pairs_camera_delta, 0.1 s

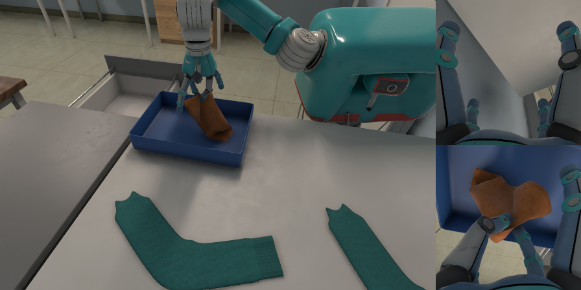R -44 -130 676, 1 71 70, -71 -48 51, 0, tips 0 -2 123, 75 0 122, 0 11 123, -75 0 122. L 591 12 392, 0 71 70, -100 2 -2, 126, tips 0 73 123, 73 0 123, 0 -73 123, -73 0 123. Camera 1322, 0 -71 -70

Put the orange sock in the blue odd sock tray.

R: position x=-36 y=+19 z=+31 rotation rx=-0.2 ry=+3.2 rz=+3.5 grip=+1 thumb thumb_x=+0 thumb_y=+32 thumb_z=-30 index index_x=+1 index_y=+0 index_z=+0 middle middle_x=+0 middle_y=-42 middle_z=-42 ring ring_x=-1 ring_y=+0 ring_z=+0 | L: position x=+0 y=+0 z=+0
